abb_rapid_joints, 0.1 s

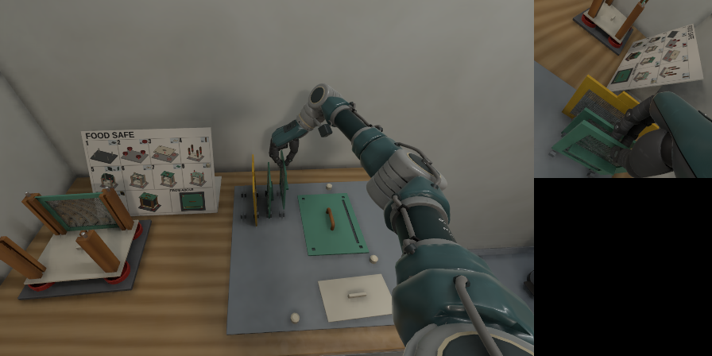R joints 65 47 -50 44 99 -82 -76, 637 -374 214, 0 0 -100, 43 90 0, 1, tips 15 39 124, 24 54 125, 6 55 125, -10 43 56, -22 42 51. Torso joints 849. Base. Head -28 44. Camera 128 -45 725, 64 -34 -69, -47 -88 0
MoveAbsJ [65.5,46.5,-50.0,43.6,98.6,-82.0,-76.1], vmax, fine, tool0;
g_MoveTo 0.6;
Set_thumb [15.3,38.8,124.1];
Set_index [24.5,54.1,125.1];
Set_middle [6.1,54.7,124.9];
Set_ring [-10.4,43.4,55.6];
Set_little [-21.8,41.8,50.5];
Set_torso [849.5];
Set_base [0.0,0.0,0.0];
Set_head [-28.1,43.5];

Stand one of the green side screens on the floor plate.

MoveAbsJ [66.1,48.3,-49.4,47.6,98.6,-83.3,-73.0], vmax, fine, tool0;
g_MoveTo 0.3;
Set_thumb [17.3,55.6,117.7];
Set_index [22.2,45.6,121.5];
Set_middle [5.5,47.1,121.2];
Set_ring [-10.7,43.7,55.3];
Set_little [-21.3,41.8,50.5];
Set_base [0.1,0.1,0.0];
